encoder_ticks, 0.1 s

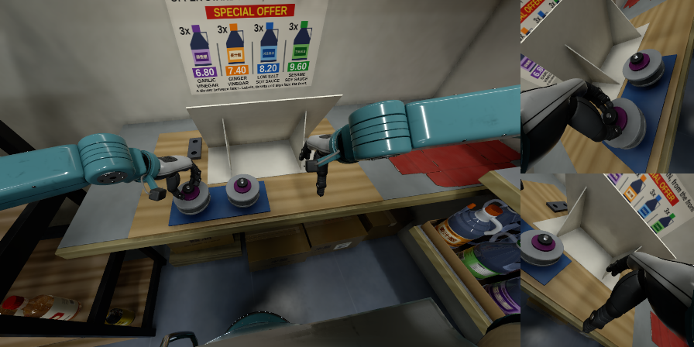R joints 111 55 -108 138 54 -77 90, 416 -191 174, 0 0 -100, 100 -1 0, 96, tips 15 -12 123, 24 105 125, 6 106 125. L joints 87 49 -94 117 56 -55 45, 471 133 106, -2 0 -100, -84 55 1, 37, tips 15 -21 124, 24 -72 125, 6 -73 125. Torso joints 353. Base. Camera 130 -12 526, 65 -11 -75, -16 -99 0
3312,2676,815,3622,2666,1171,3070,96,15,-12,123,24,105,125,6,106,125,3039,2608,978,3384,2685,1421,2559,37,15,-21,124,24,-72,125,6,-73,125,353,0,0,2048

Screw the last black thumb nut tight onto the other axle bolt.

3312,2676,815,3621,2665,1171,3070,96,15,-12,124,24,105,124,6,106,125,3003,2543,1011,3427,2534,1183,2925,37,15,-21,124,24,-73,125,6,-73,125,353,0,0,2048
